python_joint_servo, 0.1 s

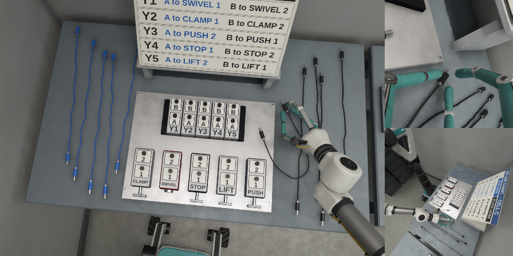R joints 34 56 -73 87 2 -7 121, 674 -262 35, 72 39 -57, 66 -63 41, 25, tips 0 -20 199, 16 9 200, -16 10 199. Torso joints 484. Base. Camera 304 -14 1083, 24 4 -97, 16 -99 -1
arm.servo_j([0.586, 0.977, -1.271, 1.516, 0.030, -0.120, 2.108])
arm.gripper.move(0.025)
arm.move_thumb(0.000, -0.020, 0.199)
arm.move_index(0.016, 0.009, 0.200)
arm.move_middle(-0.016, 0.010, 0.199)
torso.move(0.484)
base.move(0.000, 0.000, 0.000)

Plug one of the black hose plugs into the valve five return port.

arm.servo_j([0.625, 0.963, -1.317, 1.471, 0.053, -0.074, 2.091])
arm.move_index(0.016, 0.010, 0.199)
arm.move_middle(-0.016, 0.009, 0.199)
